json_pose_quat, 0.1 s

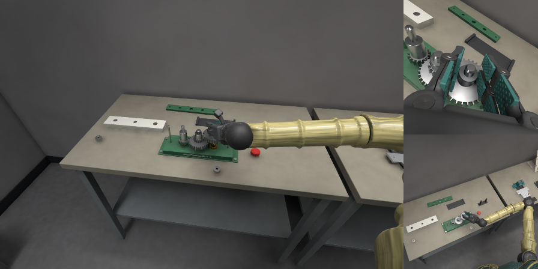R 750 -236 139, 86 6 -50, 6 -100 -1, 32. Base. Head -14 40. Camera 134 -23 651, 74 -19 -65, -25 -97 0
{"arm": {"position": [0.750, -0.236, 0.139], "rotation": [0.020, -0.866, -0.024, -0.500], "gripper": 0.032}, "base": [0.000, 0.000, 0.000], "head": [-0.253, 0.703]}

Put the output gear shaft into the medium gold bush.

{"arm": {"position": [0.749, -0.235, 0.134], "rotation": [0.019, -0.865, -0.024, -0.500], "gripper": 0.000}, "head": [-0.251, 0.703]}
